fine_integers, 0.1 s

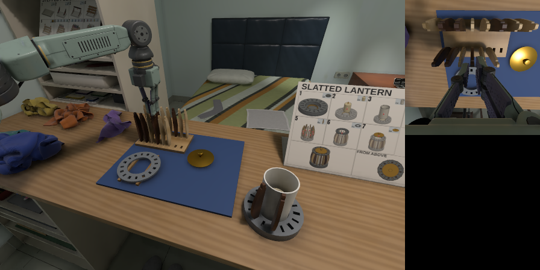R 810 -13 962, 0 0 -100, -11 -99 0, 13. Base. Camera 232 -313 1265, 81 16 -57, 17 -98 -2
80953,-1276,96181,31370,-1688,28,1253,0,0,0

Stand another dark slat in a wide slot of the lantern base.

80953,-1276,95481,31363,-1691,19,1254,-18,1,0
